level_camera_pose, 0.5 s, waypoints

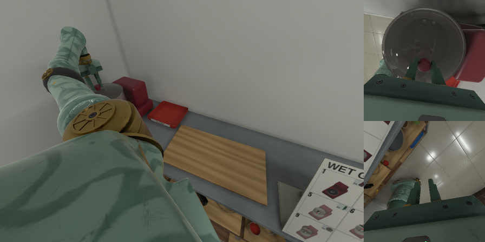R 540 453 -223, 0 100 0, 52 0 -85, 22. L -446 321 608, 1 100 1, 52 -1 86, 31. Base. Head 64 43. Camera 599, 0 68 73, 100 0 0
R635613194500600500552500415022 L389580402501600501552499586031 B500500500 E500500

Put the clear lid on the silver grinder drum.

L389581402500600501552499586060
